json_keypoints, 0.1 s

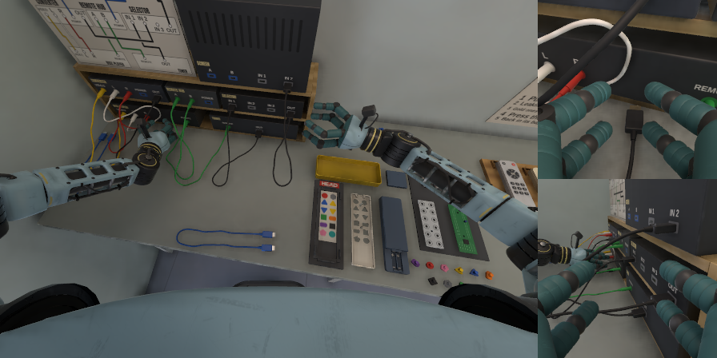R 534 -114 993, 41 91 3, 91 -41 0, 49, tips 19 -33 131, 19 33 131, -19 33 131, -19 -33 131. L 638 366 854, 94 15 -31, 16 -99 0, 25, tips 19 21 131, 19 -20 131, -19 -20 131, -19 21 131. Base. Head 0 60. Camera 120 0 1414, 49 0 -87, 0 -100 0
{"right": {"points": [485.2, -223.4, 989.3, 502.5, -99.8, 993.5, 565.7, -128.0, 993.2], "thumb": [18.6, -32.9, 131.2], "index": [18.6, 32.5, 131.0], "middle": [-18.6, 32.7, 131.2], "ring": [-18.6, -32.6, 130.9]}, "left": {"points": [524.9, 347.7, 890.8, 641.3, 344.0, 854.2, 634.1, 388.3, 854.2], "thumb": [18.5, 20.7, 131.2], "index": [18.6, -20.3, 131.2], "middle": [-18.6, -20.4, 130.7], "ring": [-18.6, 20.7, 130.9]}, "base": [0.0, 0.0, 0.000], "head": [0.001, 1.052]}

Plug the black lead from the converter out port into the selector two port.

{"right": {"points": [485.3, -223.5, 989.2, 502.4, -99.8, 993.4, 565.9, -128.1, 993.1], "thumb": [18.6, -32.6, 131.2], "index": [18.6, 32.0, 131.0], "middle": [-18.6, 32.4, 131.2], "ring": [-18.6, -32.5, 130.9]}, "left": {"points": [532.0, 348.5, 888.3, 647.9, 343.3, 850.7, 641.5, 387.1, 850.8], "middle": [-18.6, -20.3, 130.8], "ring": [-18.6, 21.4, 130.9]}, "base": [0.1, -0.1, 0.000]}
